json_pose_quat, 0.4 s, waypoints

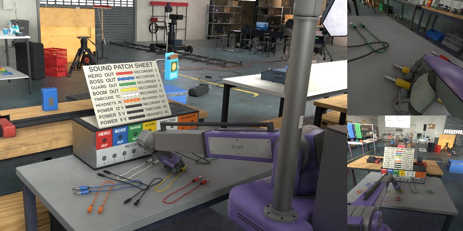R 744 4 3, 31 -34 -89, -74 -67 0, 9, tips 17 28 104, 18 68 105, 6 36 87, -9 31 78, -18 32 70. Base. Camera -653 910 751, 81 -52 -28, -53 -85 4
{"arm": {"position": [0.744, 0.004, 0.003], "rotation": [0.095, 0.889, -0.394, 0.214], "gripper": 0.009, "thumb": [0.017, 0.028, 0.104], "index": [0.018, 0.068, 0.105], "middle": [0.006, 0.036, 0.087], "ring": [-0.009, 0.031, 0.078], "little": [-0.018, 0.032, 0.070]}, "base": [0.000, 0.000, 0.000]}

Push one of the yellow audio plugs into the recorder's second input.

{"arm": {"position": [0.744, 0.005, -0.004], "index": [0.017, 0.067, 0.105]}}
